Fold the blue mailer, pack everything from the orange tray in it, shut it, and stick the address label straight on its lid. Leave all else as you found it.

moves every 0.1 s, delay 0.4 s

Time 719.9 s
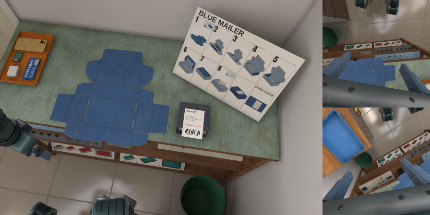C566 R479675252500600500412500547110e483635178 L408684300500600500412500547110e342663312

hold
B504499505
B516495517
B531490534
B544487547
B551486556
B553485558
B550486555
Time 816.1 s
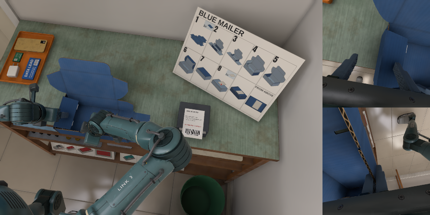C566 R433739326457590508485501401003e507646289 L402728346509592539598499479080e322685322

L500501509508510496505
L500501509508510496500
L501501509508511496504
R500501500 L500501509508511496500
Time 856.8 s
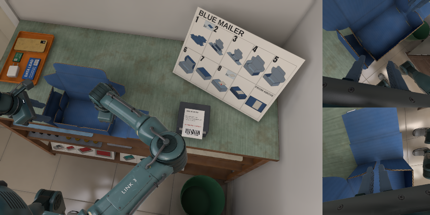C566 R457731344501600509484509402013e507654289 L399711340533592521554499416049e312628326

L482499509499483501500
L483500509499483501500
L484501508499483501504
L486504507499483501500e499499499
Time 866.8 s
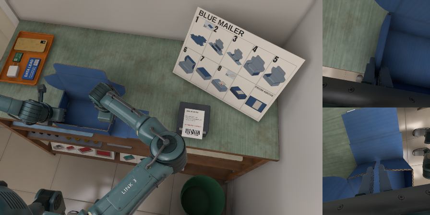C566 R457731344501600509484509402012e507655289 L403737348505594533599500483008e337645334

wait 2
L503501500500500499514
R501506499 L504501500500500499506
R501507498 L502501501
R501508498 L501500502501499500500
L501500505503500500500
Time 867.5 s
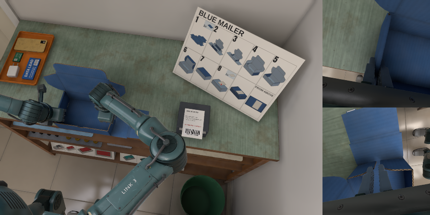C566 R457731344501600509484509402012e507655289 L403737348505594533599500483008e337645334

L502500508505500500500
L502499509506500499500
L502499510507500499500
L503499510507500500500e507498500
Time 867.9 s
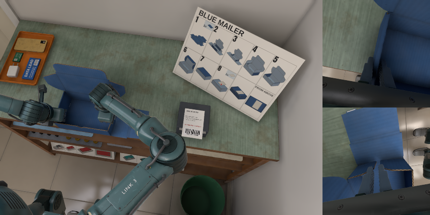C566 R457732344501600510484510402012e507655288 L404738348506594534599500484015e338646334

L503499510507500500500
L503500510507500500500
L502501510506500500500
R500508498 L502500511507500500496
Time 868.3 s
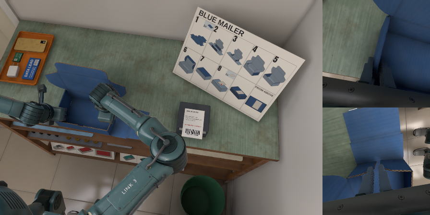C566 R458732344501600510484510402012e507655288 L404737351506590542599501483015e339646334

L501500511507499500509
L501500511507499500500
L501500512507499501500
L501500512507499500500
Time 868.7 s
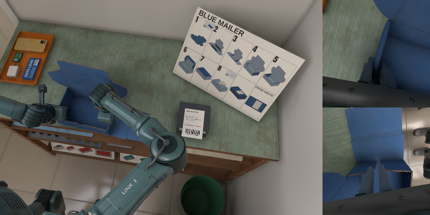C566 R457731344501600510484510402013e507655289 L405737355507586550598502483016e340646334

L501500512508498500500
L501501513508498500500
L500501513507499500500
L499502509
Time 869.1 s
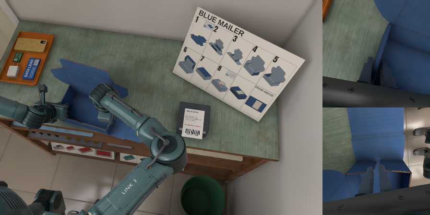C566 R457731344501600510484510402013e507655289 L406736359508581558598503482018e342647334

hold
L498502505502497501500
hold
hold
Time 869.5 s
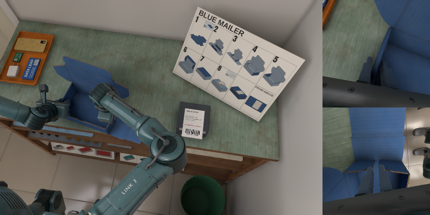C566 R457732344500600509484509402013e507655289 L407736362509576565598504481019e342649334

L497503500502498500505e504500500
L497503497503498500504
L496503493503497500500
L497503491503497499504
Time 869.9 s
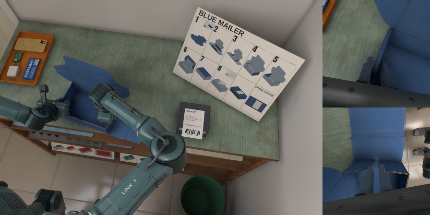C566 R457732344500600509484509402013e507655289 L407736363509575565598505482019e343649334

L498503490
L499503490502498500504
L500504490502499500504
L499504491502499500504
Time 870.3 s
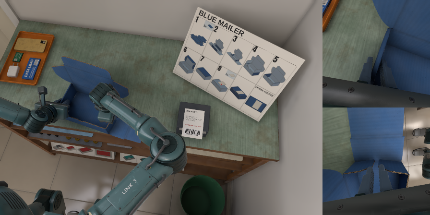C566 R457732344500600509484509402013e507655289 L405736361509573568598505482017e343649334

L499504490502499500500
L498504490502498500505
L499504490
L499503491501499501490
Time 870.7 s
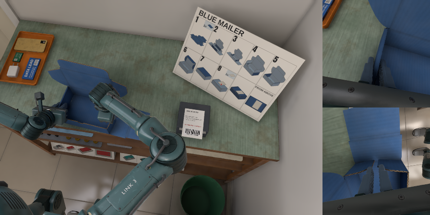C566 R457731344500600509484509402013e507655289 L405736356510571570598503482013e343650334

L500503493
hold
hold
hold
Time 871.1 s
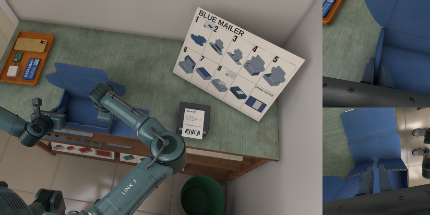C566 R457731344500600509484509402013e507655289 L404736353510569572599502484009e343652334

hold
hold
hold
R500496499499503500503e500494500
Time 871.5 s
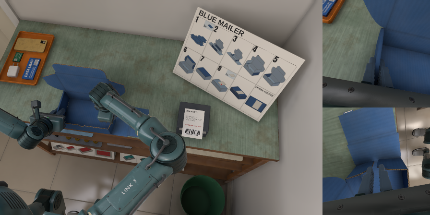C566 R457731344500600509484509402013e507655289 L404736352510568572599502484008e343652334

R498484500498507502497
R493480501498511504500
R491485500497514505497
R489491500496516506500
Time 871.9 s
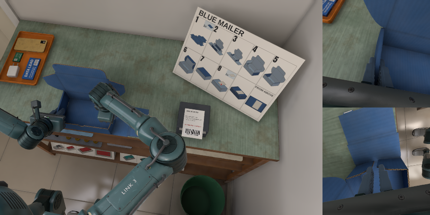C566 R457731344501600508484508402013e507654289 L404736352510568572599502484008e343652334

R489494500495517506500
R490496500495517506500
R489497501496516507500
R488498502496516507500
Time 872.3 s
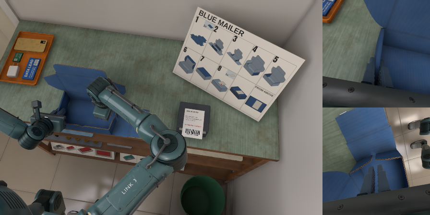C566 R454724344496600504466503406008e507652289 L404736352511568572599502484008e344652334

R487498502496516506503e497500503
R487498503495516506503
R487498504495517506496
R486498504496517506500
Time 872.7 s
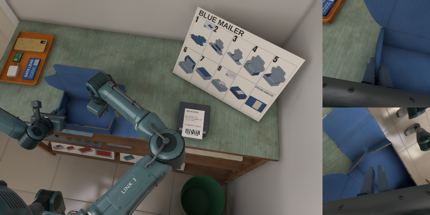C566 R449722344486599500444492418008e506654290 L404736352511568572599502484008e344651334

R485498504496516506496
R485498506496516506500
R485499506496516506495
R484500506496516506500
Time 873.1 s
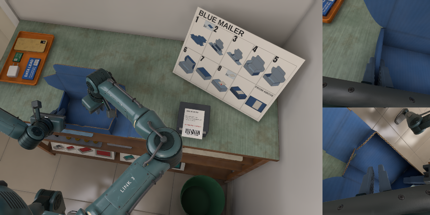C566 R443721345477597497426481435005e504655291 L404736352511568572599502484008e344652334

R483500506496516507500
R482499507495517507500e494502505
R481499508495517506500
R478499508496516506500
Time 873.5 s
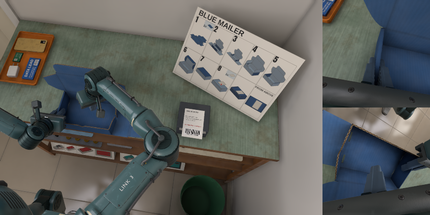C566 R437720348468595498415470457000e502657293 L404736352511568572599502484008e344652334

R476499509496516506500
R473500509496515505500
R469501509497514505500
R467502509498511504500
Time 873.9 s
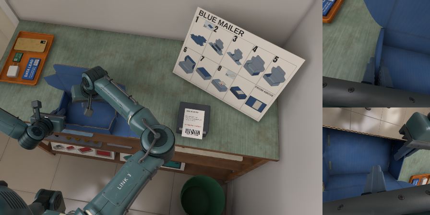C566 R428720351459591501410460482000e499658295 L404736352511568572599502484008e344652334

R468503509498508503500e479502512
R469507509498506502500
R472510508499504502500
R483509504
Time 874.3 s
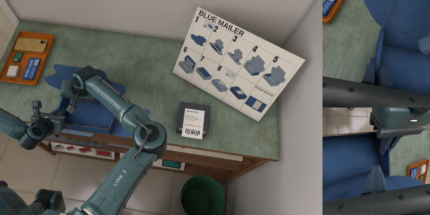C566 R416720355453588505412452504000e492661299 L404736352511568572599502484008e344652334

R495503502
hold
hold
hold
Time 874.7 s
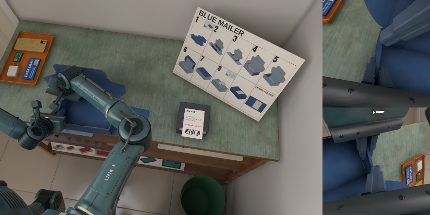C566 R403723358450587507414450512000e483663303 L404736352511568572599502484008e344652334

hold
R501501500
R502502499
R503503499
R502503499
R501503500
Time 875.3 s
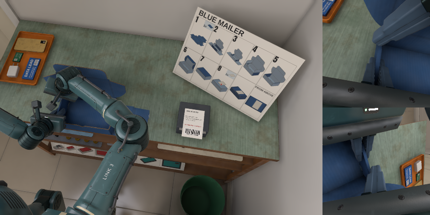C566 R403723358450586507414450512000e483663303 L404736352511568572599502484008e344652334

R501503500
R500503500
R500503500
R500503500
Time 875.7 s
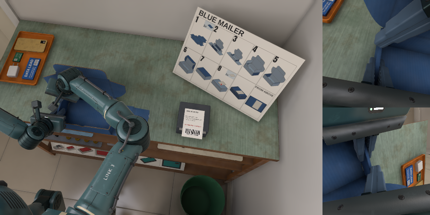C566 R403725358450586507414450512000e484664303 L404736352511568572599502484008e344652334

R500504499
R500504499
R500504500
R500505500
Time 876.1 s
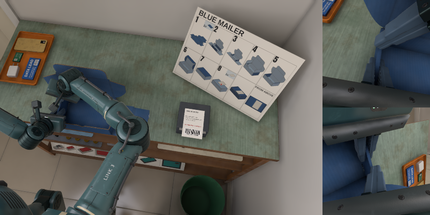C566 R404726358450586507414450512000e484664303 L404736352511568572599502484008e344652334

R500505500
R501505500
hold
hold
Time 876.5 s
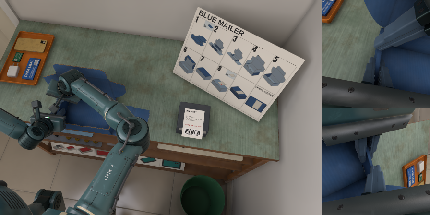C566 R403727358450586508415449512000e484665303 L404736352511568572599502484008e344652334

L499503499500500501507
hold
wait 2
L499503499499500502507
hold
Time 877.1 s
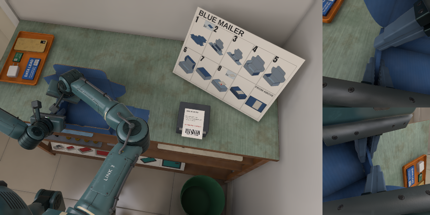C566 R403727358450586508415449511000e484665303 L404736352511568572599502484009e344652334

hold
hold
R501506500
hold
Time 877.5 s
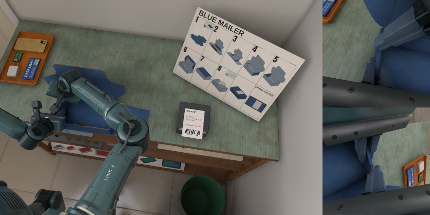C566 R403727358450586508415449511000e484665303 L404736352510568573599503483009e344652334

R501507500
R501508500
R502508499
R502509499
hold
R502510499
R502511499
hold
R502512499
hold
R502513499
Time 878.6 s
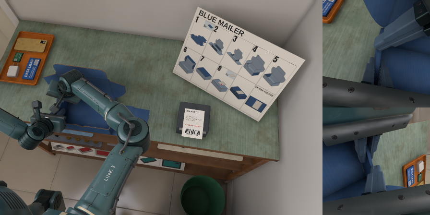C566 R403727358449586508415449511000e484665302 L404736352510568573599503483009e344652334

R502514499
hold
hold
L499503499499500501507
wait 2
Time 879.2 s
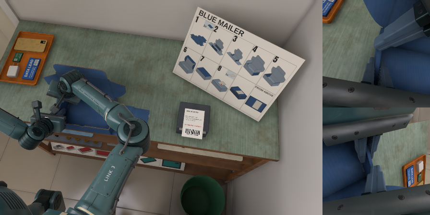C566 R403727358449586508415448511000e484666302 L404736352510568573599503483009e344652334

hold
R502505499 L499502499499500501490
R504496498499500498514e503491501
R516486495500500498506
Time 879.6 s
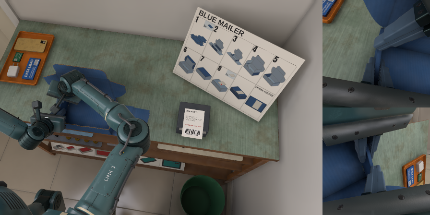C566 R403727358449586508415448511000e484666302 L404736352510568573599503483009e344652334

R530479493501500498507
R537480492502501499500
R539487489502501498507
R539491487504501497500
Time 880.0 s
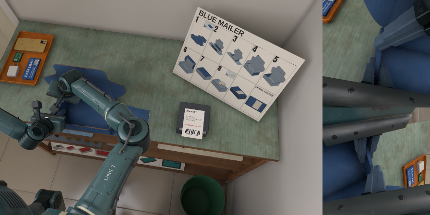C566 R404725357450586507414450512006e487663302 L404736352511568572599502483009e344652334

R539492485506502496505e533488474
R540495483508503495500
R540496483510503494506
R539498481511503493500 L498502498
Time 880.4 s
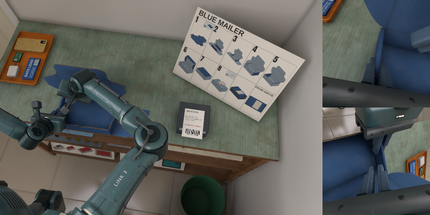C566 R421718353453587511413451511010e501658293 L404736352511568572599502483008e344652334

R538499480513504492506e527491462 L497502497
R536501479514505491500 L497502496500501502500
R534502479514505491505 L498502496500502502500
R533505479514505491500 L498502496
